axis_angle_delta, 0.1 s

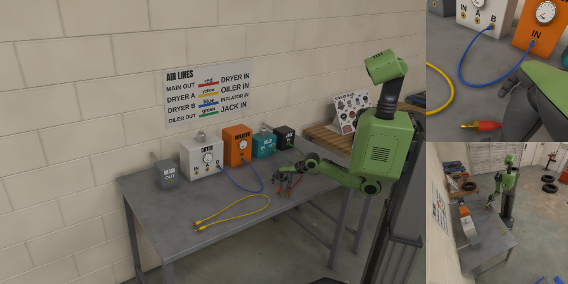R 423 -162 38, 21 29 -93, 89 -45 6, 47, tips 15 4 123, 15 89 124, 7 44 74, -10 40 66. Base. Camera 228 1229 986, 34 -83 -45, -93 -38 0

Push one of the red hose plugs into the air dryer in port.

position: 0.4 -0.2 -0.1; rotation: -0.33 -0.90 0.30 1.0; gripper: 4.7; thumb: 0.0 0.0 0.0; middle: 0.0 -0.1 -0.1; ring: 0.0 0.0 0.0
base: 0.0 0.0 0.0
